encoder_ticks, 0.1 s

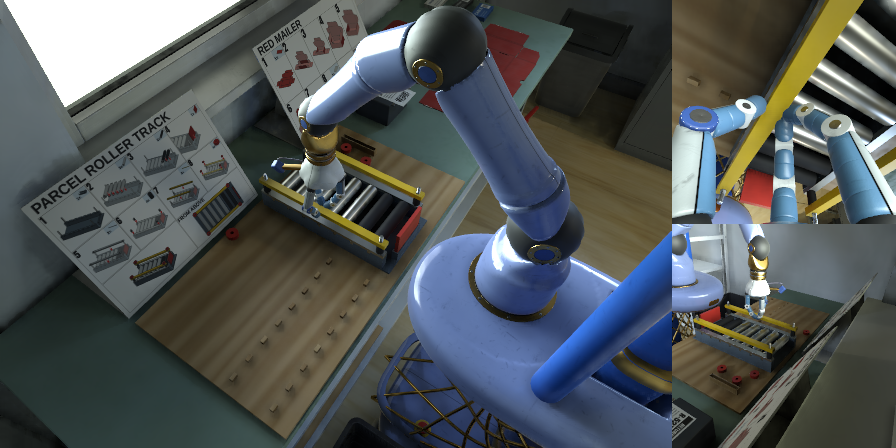R joints -20 32 -22 113 17 39 77, 483 15 105, -1 -1 -100, 1 -100 1, 11, tips 0 -27 146, 6 3 147, -5 3 147. Torso joints 520. Base. Camera 78 549 900, 35 -50 -79, -82 -57 0
1820,2411,1802,3330,2243,2492,2929,11,0,-27,146,6,3,147,-5,3,147,520,0,0,2048

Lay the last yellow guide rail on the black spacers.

1817,2403,1798,3329,2238,2501,2932,12,0,-28,145,7,3,146,-6,3,146,520,0,0,2048
